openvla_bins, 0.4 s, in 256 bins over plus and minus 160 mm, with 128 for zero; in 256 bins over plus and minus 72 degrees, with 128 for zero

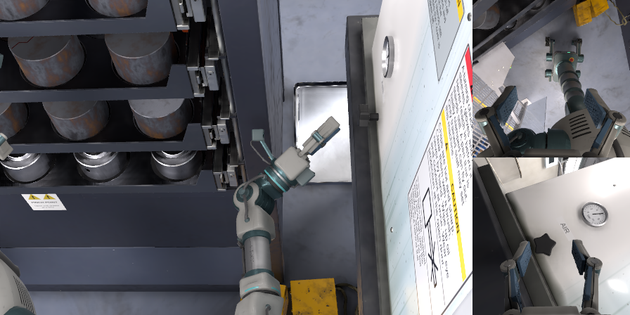R 192 -62 1428, 72 -69 -6, -15 -7 -99, 63. L -431 -30 1221, 9 50 86, 82 45 -35, 96. Base. Camera 2185, -9 -50 -86

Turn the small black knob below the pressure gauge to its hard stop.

139 133 137 151 118 134 167 128 128 128 128 128 128 255 128 128 128
